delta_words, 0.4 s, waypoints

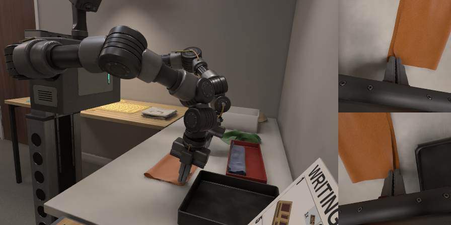R 61 359 656, -18 98 13, 90 21 -37, 2. L 168 359 910, -28 95 -16, -91 -21 37, 2. Base. Camera 1161, 1 22 98, 100 -5 0

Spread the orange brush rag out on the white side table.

R right 8 up 1 near 3 open 21 L right 9 near 3 tipnear 1 open 19 B500500500
